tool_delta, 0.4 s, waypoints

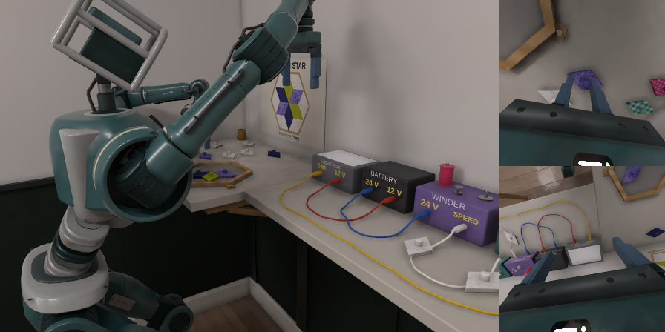R 127 75 969, 0 100 0, -49 0 87, 110. L -180 320 1333, 0 100 -1, -68 1 74, 32. Base. Camera 373, -1 29 96, 100 3 0

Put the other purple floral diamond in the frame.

R500500500 L489513531500499508500 B500500500
